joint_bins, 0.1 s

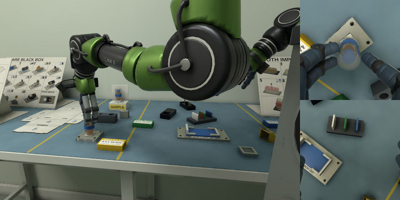R joints -22 -14 125 43 -91 67, 405 5 165, 50 30 -81, 63 -77 10, 126, tips 0 -75 146, 12 74 147, -12 74 147. L joints 53 -15 117 9 -62 166, 303 492 73, 0 0 -100, 76 65 0, 32, tips 0 25 145, 12 -23 146, -12 -24 146. Torso joints 756. Camera -231 228 279, 96 10 -25, 10 -100 0

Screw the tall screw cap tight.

128 128 128 128 128 128 255 128 128 128 128 128 128 128 128 128 128 128 128 128 128 128 46 128 127 128 128 129 128 128 129 128 128
